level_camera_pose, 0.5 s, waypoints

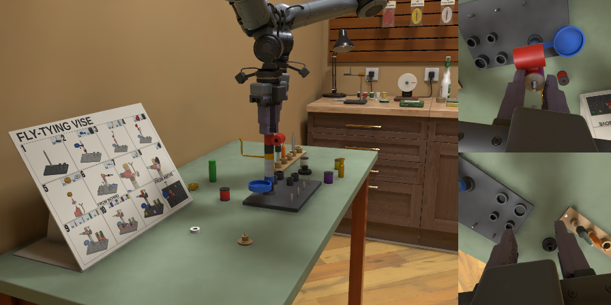R 119 217 1334, -13 99 -5, -33 0 94, 48. L 99 230 1167, 0 100 0, -74 0 -68, 25. Base. Camera 424, -1 24 97, 100 3 0
R530554583487599495467500594048 L525558542500600500426500432025 B500500500

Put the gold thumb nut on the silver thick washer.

L525558542500600500426500432042
